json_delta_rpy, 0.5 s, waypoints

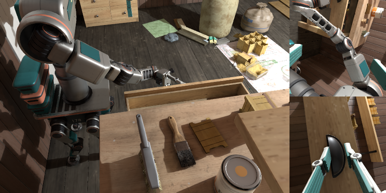R 657 -270 46, 50 -84 22, 1 26 97, 31. L 442 110 333, 0 -85 -53, 0 -53 85, 144. Camera 365 -1098 884, 7 69 -72, 99 -15 -4

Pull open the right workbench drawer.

{"right": {"position": {"x": -1.0, "y": 20.0, "z": -2.0}, "rotation": {"roll": 2.3, "pitch": 0.1, "yaw": 1.1}, "grip": 0.00}, "left": {"position": {"x": -0.1, "y": 0.1, "z": -0.2}}}
